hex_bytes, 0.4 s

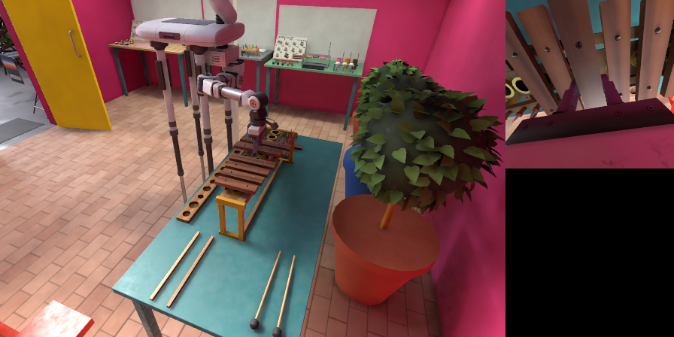R 30 643 1078, 1 100 0, -36 0 -93, 41. Base. Camera 933, 1 58 82, 100 -1 0

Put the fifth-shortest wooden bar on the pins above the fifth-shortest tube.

7DF7F98637E581F802BDF800800800
